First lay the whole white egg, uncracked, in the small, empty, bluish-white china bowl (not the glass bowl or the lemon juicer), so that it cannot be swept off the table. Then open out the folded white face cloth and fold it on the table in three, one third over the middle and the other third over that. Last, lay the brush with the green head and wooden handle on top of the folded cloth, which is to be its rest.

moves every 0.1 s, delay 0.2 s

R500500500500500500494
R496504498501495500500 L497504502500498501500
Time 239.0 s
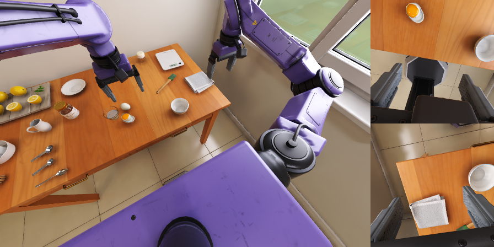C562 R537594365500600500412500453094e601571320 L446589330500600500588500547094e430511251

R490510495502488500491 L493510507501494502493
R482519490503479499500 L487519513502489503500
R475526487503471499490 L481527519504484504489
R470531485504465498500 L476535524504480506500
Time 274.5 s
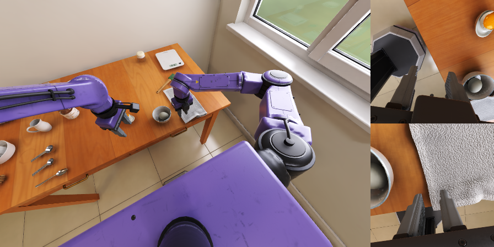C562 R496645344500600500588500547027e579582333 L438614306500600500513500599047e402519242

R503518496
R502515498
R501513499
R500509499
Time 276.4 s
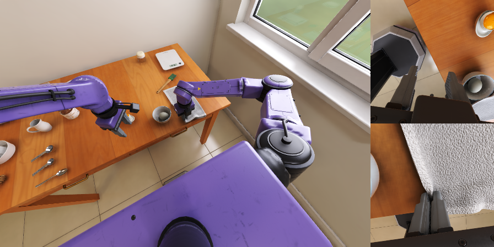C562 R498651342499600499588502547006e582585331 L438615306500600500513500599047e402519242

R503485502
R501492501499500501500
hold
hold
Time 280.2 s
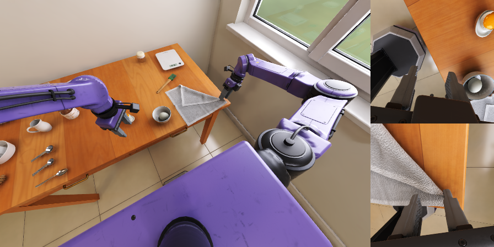C562 R558648375473595483576532556036e608574312 L438615306500600500513500599047e402519242

R446495492508469496500e480510521
R440499492508470496500
R438500492508470496500
R438500492508471496500
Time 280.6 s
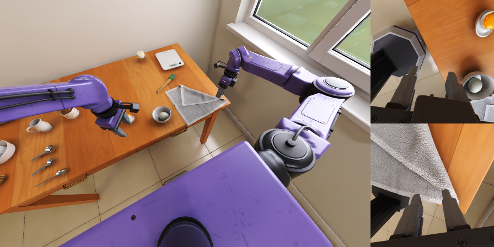C562 R548641373484597485554522581033e605574315 L438614306500600500513500599047e402518242

R437500493509470496500
R438500493509471497497
R440500493508471497500
R444499494508474497500
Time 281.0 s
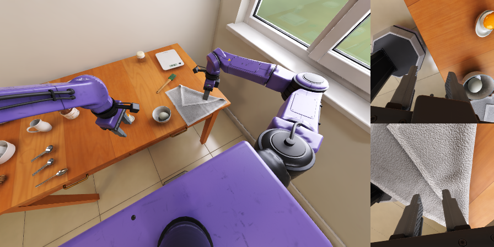C562 R527641371493599490524512596033e595577324 L438614306500600500513500599047e402519242

R454500495506478497500
R465499496505484498500
R480500497503491499500
hold
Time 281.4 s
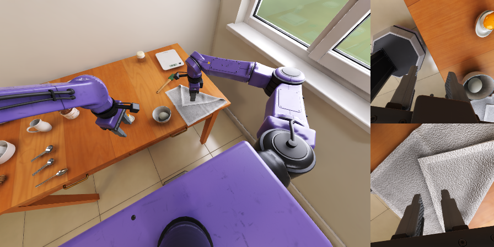C562 R508641369499600497493503600030e583577332 L438614306500600500513500599047e402519242

hold
R500500500
hold
hold
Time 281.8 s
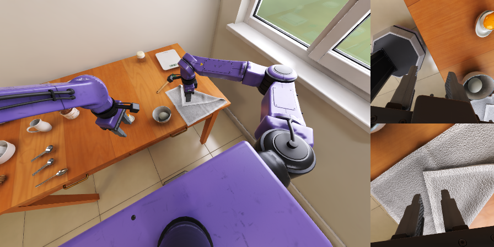C562 R503641369500600500485500599030e579577334 L438614306500600500513500599047e402519242

R501508500
R502516500500499500500
R502525499
R502527499e500514498
R501525499
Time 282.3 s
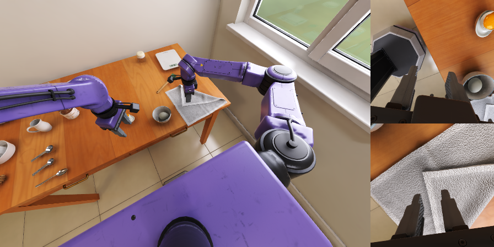C562 R503643369500600500485500599030e579578334 L438614306500600500513500599047e402519242

R501520500
R500516500
R500513500
R500509500
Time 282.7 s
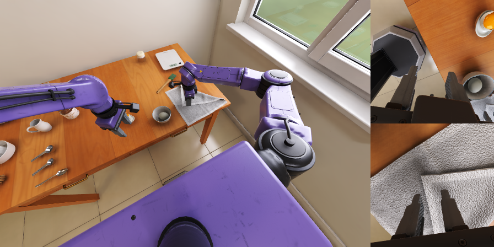C562 R504652368500600500484500599030e578583333 L438614306500600500513500599047e402519242

hold
hold
hold
R501501500500500500470
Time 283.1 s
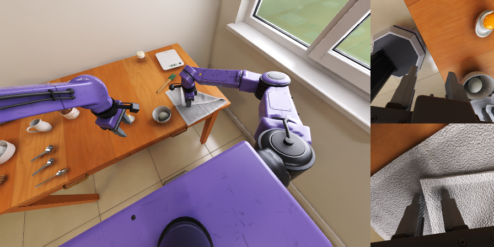C562 R504655369500600500484500599030e578583333 L438614306500600500513500599047e402519242

hold
R500500499
hold
hold
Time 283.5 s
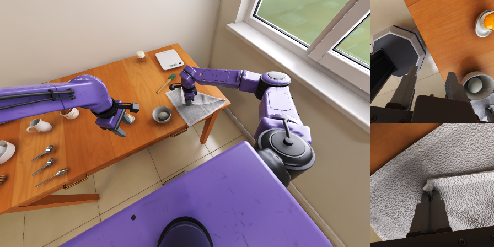C562 R504655369500600500484500599004e578583333 L438614306500600500513500599047e402519242

hold
R500501500
R501495501498502500500
R502485504497507501500
R505472509496513501500
R508461516495519501500
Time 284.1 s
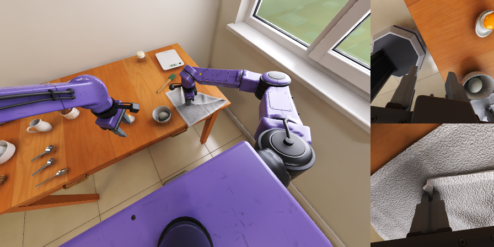C562 R504654369500600499485501599004e578583333 L438614306500600500513500599047e402519242

R511455523494522501500
R514455529493523501500
R516460535493522501500
R519466540493522501500
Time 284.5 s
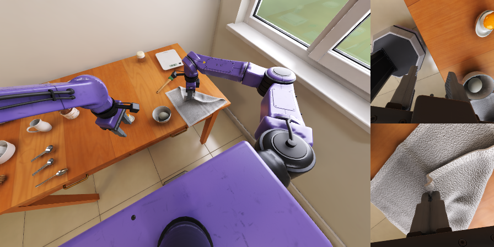C562 R507642374498600494506506600004e579579333 L438614306500600500513500599047e402519242

R521473544493522500500
R522481547493522500500
R523489550495522500500
R524498551497522500500
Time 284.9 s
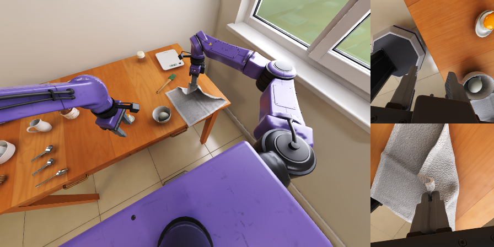C562 R513631387494599486531515594004e576575335 L438614306500600500513500599047e402519242

R525506551500522500500
R525515550502522501500
R523524547506523502500
R521534544510524503500
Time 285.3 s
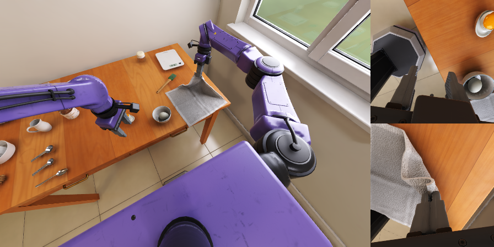C562 R521630404490598484553519582004e566573338 L438614306500600500513500599047e402518242

R518540537512523503500
R515544529511522504500
R510541520509519504500
R506537513507516503500
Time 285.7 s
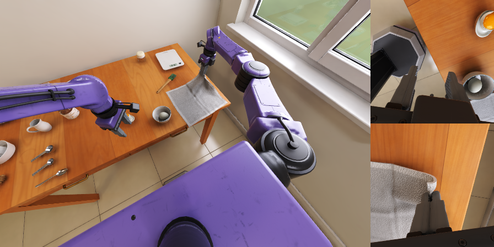C562 R528640418484599496573514567004e558577339 L438614306500600500513500599047e402518242

R503527508504511502500
R501516504
R500506501501503501532
hold
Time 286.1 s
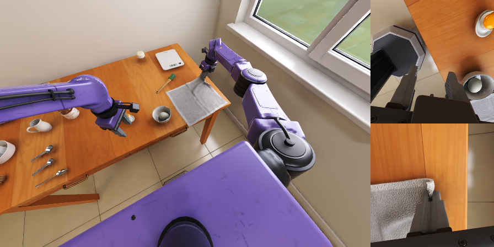C562 R530652422480598506583513555004e559584338 L438614306500600500513500599047e402519242

hold
R500500500
hold
hold
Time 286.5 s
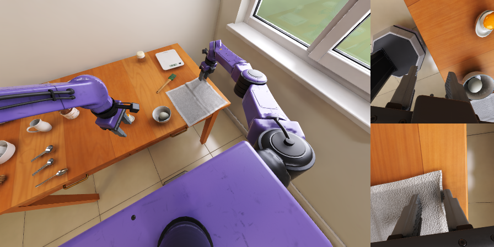C562 R530652422480598507584513553036e560585338 L438614306500600500513500599047e402519242

hold
hold
R504489502500500499500
R504479502499500498500
R495470497499500497500
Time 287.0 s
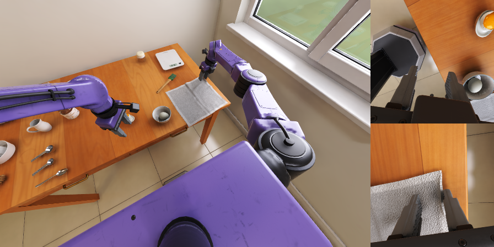C562 R530652422480598507584513553036e559584338 L438614306500600500513500599047e402519242

R480469487498501495497e511490500
R463478477498501494500
R451489469498501494500
R444498466498501495500
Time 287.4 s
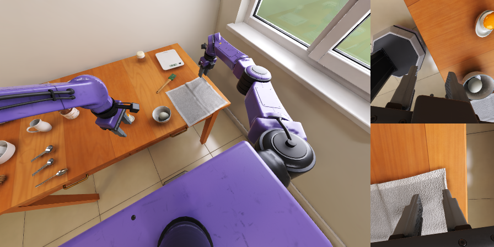C562 R527643421484598506584511553033e561581338 L438614306500600500513500599047e402519242

R441502464498501495500
R441503464498501496500
R441502464498501496497
R441502464498501496497
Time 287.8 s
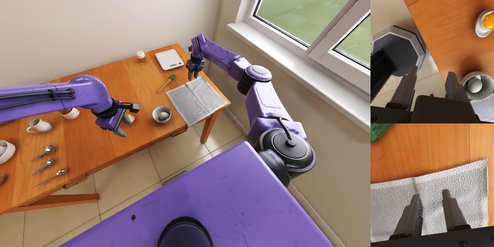C562 R509642410490599504585506552033e562581338 L438614306500600500513500599047e402519242

R441502464498501495500
R442502465498501495500
R445502467498500495500
R454501473498500497500
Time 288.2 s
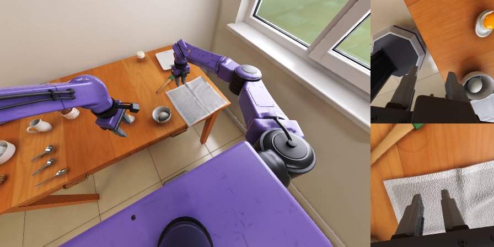C562 R489643398496600502586503550030e554581339 L438614306500600500513500599047e402519242

R466501480499500497500e473502496
R481500488e483504498
R491500494
hold
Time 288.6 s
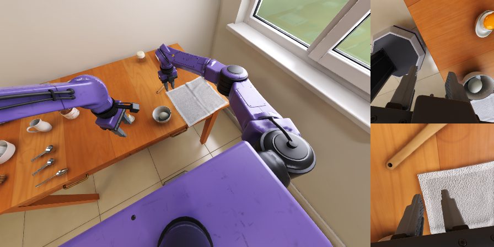C562 R474644389500600500587500550030e540581338 L438614306500600500513500599047e402519242

hold
hold
R500511499499500501500
R501522498
R501529497
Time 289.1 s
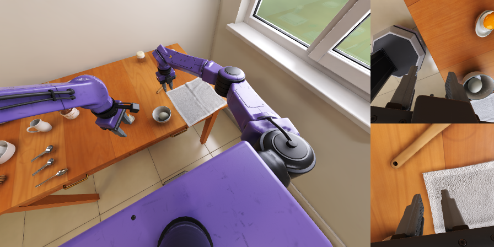C562 R473644389500600500587500550030e540582338 L438614306500600500513500599047e402519242

R500527498
R500523499500499500500
R500519499
hold
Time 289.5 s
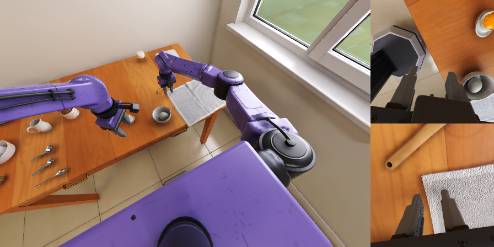C562 R473651388500600499587501550030e539586337 L438614306500600500513500599047e402519242

R500506499
R500502500
R500502500500500500470
hold
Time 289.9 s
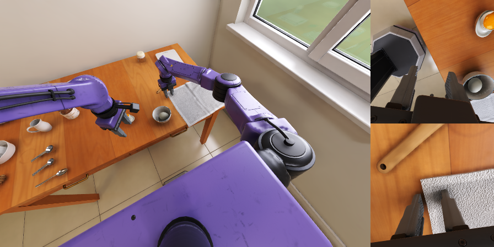C562 R473656388500600499586501551030e538588337 L438614306500600500513500599047e402519242

R500502500
hold
hold
hold
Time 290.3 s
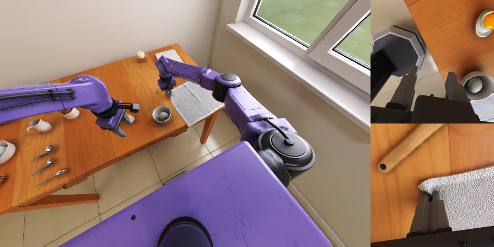C562 R473656388500600500586500551004e538588337 L438614306500600500513500599047e402519242

R498498504
R496495507
R494495512
R492496514
R492498515
R492498513
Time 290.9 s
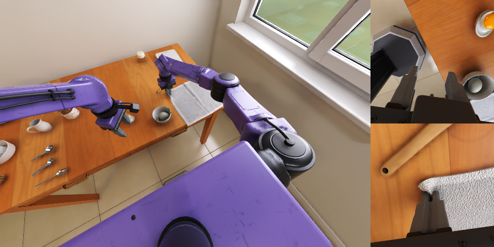C562 R472655390500600499586501551004e535587336 L438614306500600500513500599047e402519242

R495499509
R497499505
hold
hold
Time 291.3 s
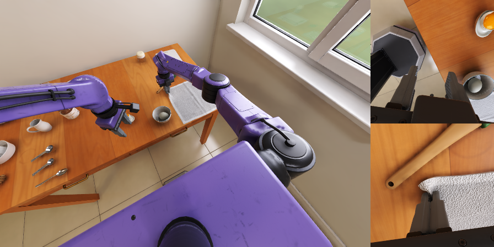C562 R470654394500600499586501551004e526586334 L438614306500600500513500599047e402519242

hold
R504490502499501502500
R508479504498502505500
R518468509497502507500
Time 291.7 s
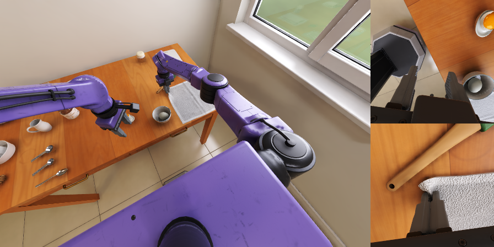C562 R470654394500600499586501551004e525585333 L438614306500600500513500599047e402519242

R527464513495502509500
R535467518495502510500
R541475521494503510500
R545489522494503510500
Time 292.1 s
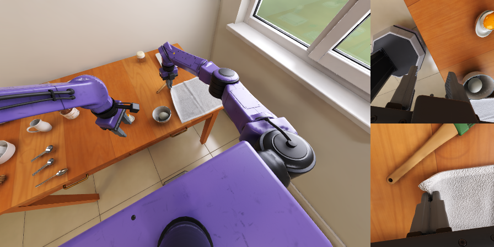C562 R476644398492600496587509549004e534582337 L438614306500600500513500599047e402519242

R546501523494503510500
R543515522497502511500
R537526519499502512500
R527530513502501511500
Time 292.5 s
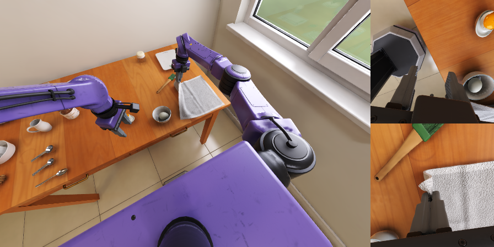C562 R490641405480597490586522545004e544581339 L438614306500600500513500599047e402519242

R517528508503501509500
R507518504502501506500
R503509502501501503532
hold
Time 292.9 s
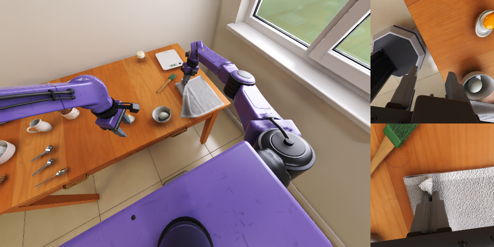C562 R499650409468595492584532544004e550586338 L438614306500600500513500599047e402519242

hold
hold
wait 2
R503490501500502498500
R506479500500505496497
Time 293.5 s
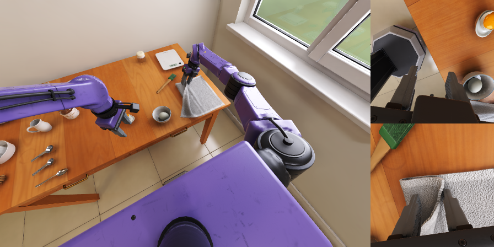C562 R499651410467594492583533544036e551587338 L438614306500600500513500599047e402519242

R508470489500510493497
R507469473500515491500e548494497
R502479454499517489500
R497490441499517489500
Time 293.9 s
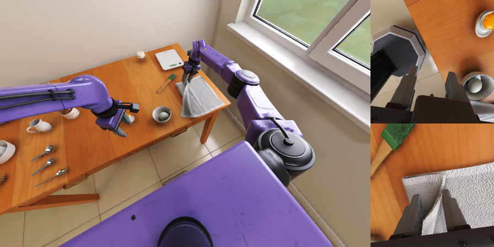C562 R501646409470595494587530540033e555585338 L438614306500600500513500599047e402519242

R493499433499516490500
R492503430499515490500
R491504430499515490497
R491503430499515490500
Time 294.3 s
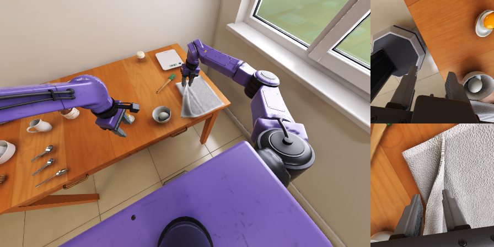C562 R500641393481598499596519522033e571585335 L438614306500600500513500599047e402519242

R491503432499515490500
R492503435499514491500e500504499
R493503446499511492500e497505500
R495502459499508494500
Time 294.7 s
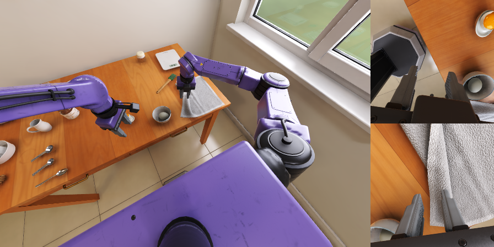C562 R498642370492600501600508505030e578585333 L438614306500600500513500599047e402519242

R497501476499505496500
hold
hold
hold
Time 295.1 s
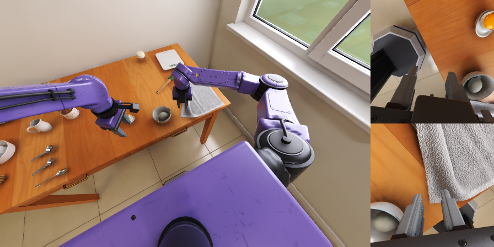C562 R496643355500600501600500494030e577586333 L438614306500600500513500599047e402519242

hold
R500507500499501500500
R500516500499503500500
R501524500499504500500
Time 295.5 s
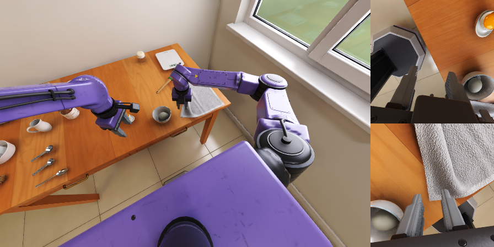C562 R496643354500600500600500493030e577586333 L438614306500600500513500599047e402519242

R501527501500504501500
R501524501500503501500
R501520500
R500516500
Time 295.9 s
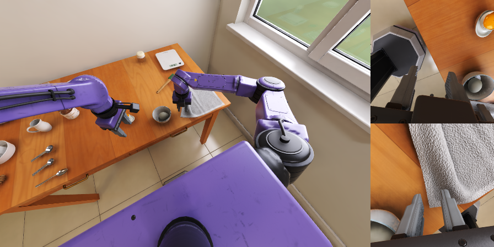C562 R496650354500600499599500489030e576588332 L438614306500600500513500599047e402519242

R500513500
R500509500
hold
hold
